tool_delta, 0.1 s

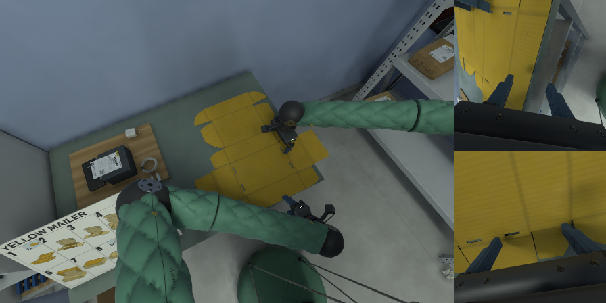R 202 825 404, -1 100 0, -43 0 90, 110. L 206 811 122, -27 77 58, 33 64 -69, 60. Base. Camera 1655, -3 92 39, 100 3 0

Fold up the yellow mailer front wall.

R538517499500500500500 L500500500 B500500500
